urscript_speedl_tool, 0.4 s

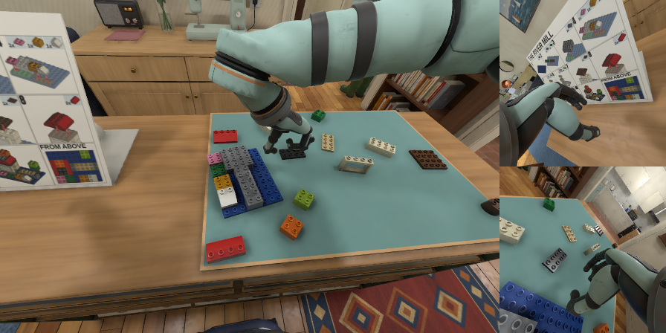R 91 273 268, 0 100 -2, 99 0 14, 26, tips 13 13 93, 13 66 94, 5 37 62. L -356 194 137, 0 100 0, 74 0 -67, 44, tips 12 -11 104, 18 -67 105, 3 -67 105. Base. Head -9 32. Camera 346, 4 77 64, 100 -5 0

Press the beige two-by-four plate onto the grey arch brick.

speedl(in_tool([0.088, 0.164, 0.001, 0.00, 0.01, 0.45]), a=5) # right
rq_move(169) # right
set_thumb([0.000, -0.003, -0.001]) # right
set_index([0.002, -0.001, 0.001]) # right
set_middle([0.000, 0.000, 0.000]) # right
speedl(in_tool([0.000, 0.000, 0.000, 0.00, 0.00, 0.00]), a=5) # left
rq_move(115) # left
set_thumb([0.000, 0.000, 0.000]) # left
set_index([0.000, 0.000, 0.000]) # left
set_middle([0.000, 0.000, 0.000]) # left
set_base([0.000, 0.000, 0.000])
set_head([0.00, 0.00])
